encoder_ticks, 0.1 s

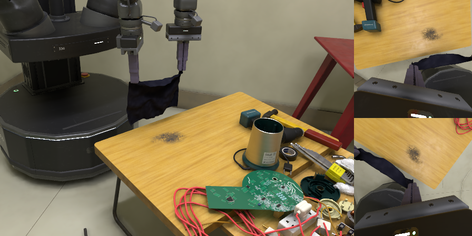R joints -37 41 -7 109 -19 39 2, 440 42 498, 4 4 -100, 71 -70 0, 1. L joints -4 20 -10 123 -27 35 -9, 439 237 498, 5 -2 -100, -43 -90 0, 2. Torso joints 195. Camera 1266 -503 937, -65 57 -50, 64 77 6
1626,2517,1969,3286,1829,2491,2067,1,2005,2275,1935,3453,1741,2449,1943,2,195

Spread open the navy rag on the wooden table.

1626,2517,1969,3286,1829,2491,2067,0,2005,2275,1935,3453,1741,2449,1944,0,195
